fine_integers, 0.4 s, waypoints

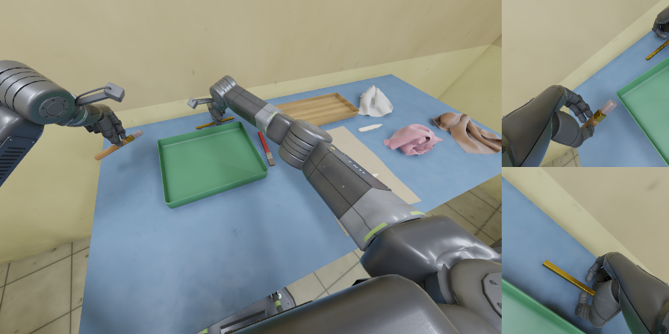R 738 -55 6, 1 0 -100, 98 19 1, 9, tips 17 30 106, 18 65 108, 6 44 74, -10 40 66, -22 39 60. L 568 229 134, -1 -1 -100, -99 -11 1, 9, tips 15 -34 124, 23 -60 125, 6 -58 125, -10 -43 56, -22 -41 51. Base. Camera 133 -21 487, 57 -19 -80, -27 -96 4
73844,-5502,554,19902,24195,94,949,1718,2968,10598,1769,6457,10765,639,4376,7380,-1016,3991,6638,-2165,3895,6003,56776,22882,13351,23355,-20846,-14,949,1452,-3430,12376,2288,-5960,12478,565,-5797,12459,-991,-4301,5590,-2172,-4146,5063,0,0,0

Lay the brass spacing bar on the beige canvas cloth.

73875,-5536,-423,19883,24165,142,946,1723,2970,10575,1729,6464,10758,636,4388,7368,-1018,3991,6651,-2140,3897,6016,56770,22885,13368,23353,-20846,-11,0,1720,-5039,11848,2125,-4813,12058,595,-5199,12127,-1002,-4326,5574,-2135,-4148,5060,-1,-5,-2
